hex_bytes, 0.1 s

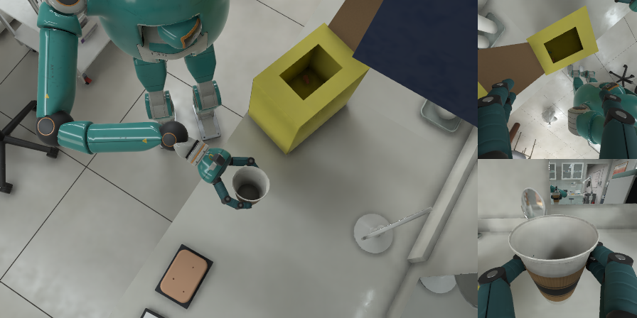R 78 1091 241, 82 21 -52, -53 -4 -85, 61, tips 0 -42 146, 12 37 147, -12 35 147. L 227 791 625, 0 100 0, -97 0 -22, 126, tips 0 75 145, 12 -74 147, -12 -74 147. Camera 1277, 4 96 28, 100 -4 0

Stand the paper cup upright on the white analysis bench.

76180982E800800800A38800800800800800800800800800800800800800800800000800800800800800800800800800
